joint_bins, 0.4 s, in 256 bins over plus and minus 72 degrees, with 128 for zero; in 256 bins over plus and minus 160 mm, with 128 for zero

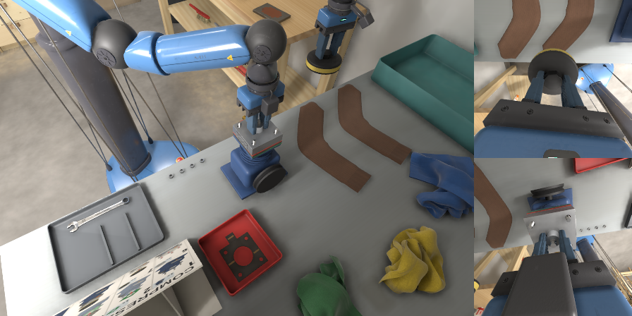R joints -18 43 63 0 -106 45, 642 -38 1080, 0 0 -100, -46 -89 0, 25. L joints 8 49 56 0 -105 135, 689 299 1107, 0 0 -100, -60 -80 0, 36. Torso joints 829. Base. Camera 830 -452 1589, -29 49 -82, 86 51 0

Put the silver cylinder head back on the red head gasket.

128 128 128 128 128 128 118 128 128 127 128 128 128 0 128 128 128 128
